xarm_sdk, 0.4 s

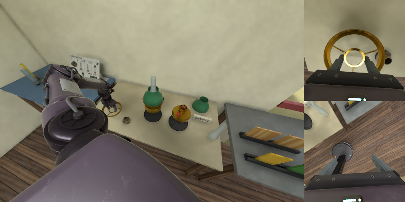R 353 -329 518, 0 0 -100, 0 -100 0, 110. L 259 684 89, 0 1 -100, 40 -92 -1, 66. Base. Head 44 48. Camera 109 57 797, 48 46 -74, 69 -72 0
right.set_servo_cartesian([353.3, -328.5, 518.2, 180.0, 0.1, 0.0])
right.set_gripper_position(850)
left.set_servo_cartesian([258.8, 683.5, 88.5, -179.7, -0.3, 23.3])
left.set_gripper_position(507)
base.move(0.0, 0.0, 0.0)
head.move(43.9, 47.8)

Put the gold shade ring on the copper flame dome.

right.set_servo_cartesian([352.7, -329.1, 518.2, 180.0, 0.0, 0.0])
left.set_servo_cartesian([261.7, 579.8, 128.6, -180.1, -0.2, 20.6])
left.set_gripper_position(427)
base.move(-0.1, 0.1, 0.0)
